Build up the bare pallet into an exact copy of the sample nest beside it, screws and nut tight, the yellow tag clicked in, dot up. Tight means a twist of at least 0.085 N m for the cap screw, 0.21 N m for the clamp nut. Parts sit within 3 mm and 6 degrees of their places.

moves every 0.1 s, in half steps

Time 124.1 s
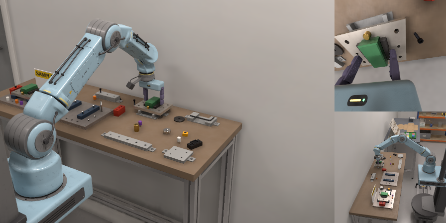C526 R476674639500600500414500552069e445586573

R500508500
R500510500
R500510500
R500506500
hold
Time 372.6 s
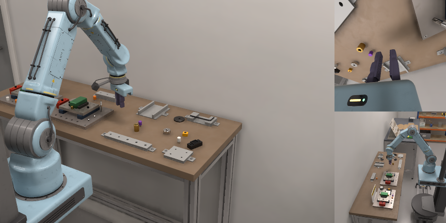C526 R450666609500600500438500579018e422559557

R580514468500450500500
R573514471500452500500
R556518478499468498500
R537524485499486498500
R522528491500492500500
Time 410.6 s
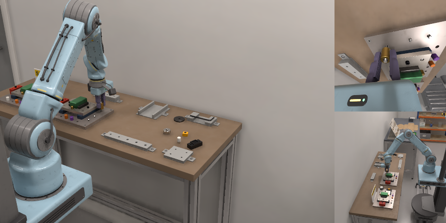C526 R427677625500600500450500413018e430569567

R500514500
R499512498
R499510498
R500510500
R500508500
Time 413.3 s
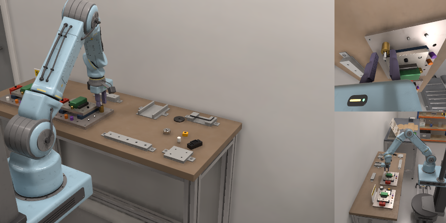C526 R427674625500600500450500413027e429567565

R500464500
R500466500
R500474500
R500486500
R500498500
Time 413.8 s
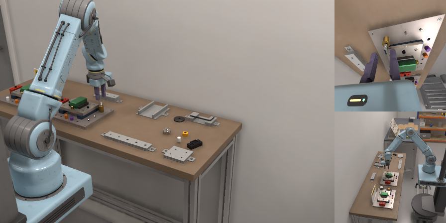C526 R427666625500600500450500413027e428564562

hold
hold
R517498495500494500503
R539498491500486500508
R562498488500480500500
R577498487500478500503
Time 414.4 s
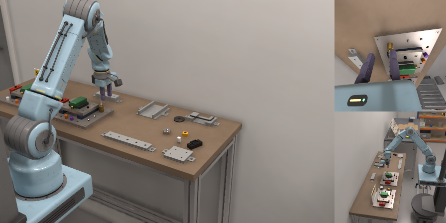C526 R433666624500600500456500410035e433564560

R586502483500476500500
R590504482500476500503
R586502483500478500500
R584502484500478500500
R584502484500478500500
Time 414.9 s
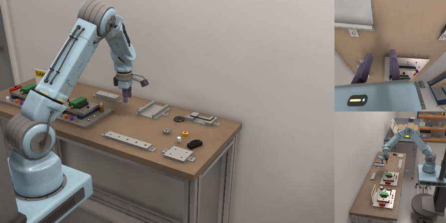C526 R458667619500600500479500402041e446567554

R586502483500478500505
R586502483500478500500e551522477
R585504481500478500503
R588504482500478500500
R588504482500478500500
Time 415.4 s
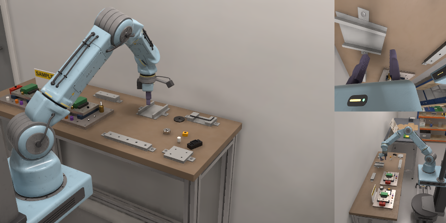C526 R481667614500600500500500400049e459573549

R587506485500478500500
R582506485500478500503
R572512486500482500500
R564518488500486500500
R552522490500488500500
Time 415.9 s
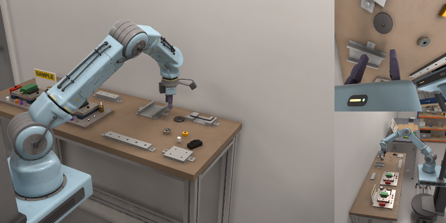C526 R503670611500600500518500402052e469582546

R542524492502490499500
R536528492501492497500
R531528492499492498500
R521528494
R514526497500498500500
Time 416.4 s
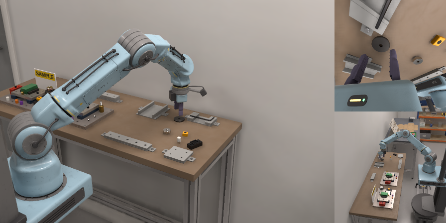C526 R512677608500600500526500403052e475589546

R506522498
R502514499
R500506500
hold
hold
hold
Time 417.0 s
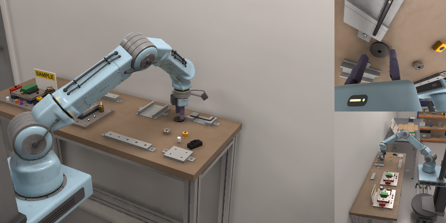C526 R513681608500600500526500403052e476591546

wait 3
R498502501
R496504501
R497508503
R499512503
R500514500
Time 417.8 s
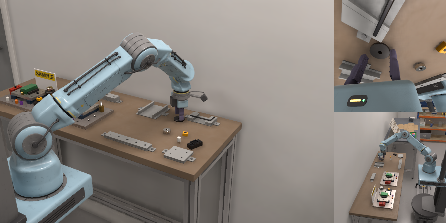C526 R512683609500600500526500403052e476592547

R500514500
R500512500
R500510500
R498504501
R499500503
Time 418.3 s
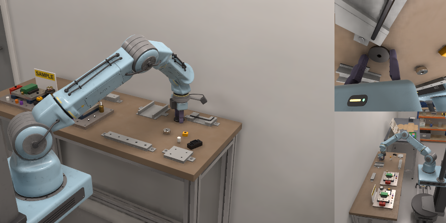C526 R512685609500600500526500403052e477593548

hold
hold
R500500500500500500460
R500500500500500500460
R500500500500500500460
R500500500500500500490
